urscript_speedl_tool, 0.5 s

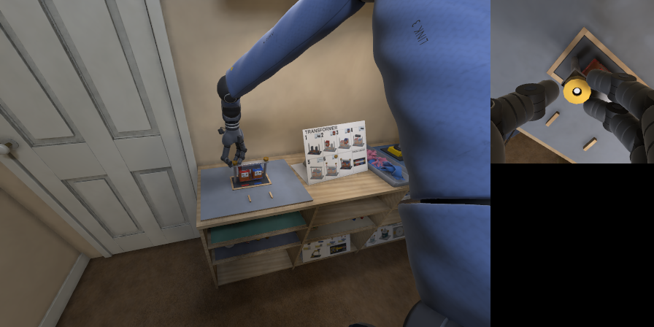R -55 468 656, 0 100 0, 66 0 75, 25, tips 0 -25 177, 15 23 178, -15 23 178. Camera 628, 0 59 81, 100 0 0

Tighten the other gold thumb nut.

speedl(in_tool([0.006, 0.001, 0.001, 0.01, 0.01, 1.16]), a=5)
rq_move(253)
set_thumb([0.000, 0.031, -0.020])
set_index([0.000, -0.019, -0.013])
set_middle([0.000, -0.017, -0.012])
